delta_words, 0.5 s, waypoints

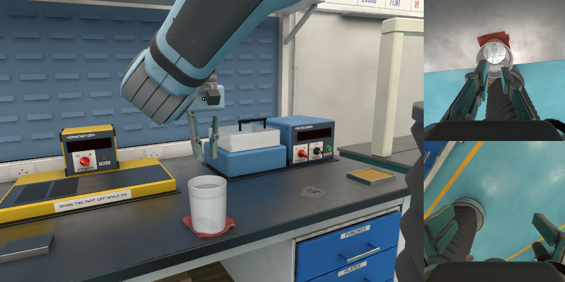R 833 77 411, 0 100 0, 93 0 -37, 120. L -20 153 596, 0 100 0, 95 0 30, 23. Camera 339, -1 21 98, 100 4 0

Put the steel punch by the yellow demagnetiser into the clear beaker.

R right 0 L right 2 up 43 near 8 tipaway 9 tipleft 3 open 40
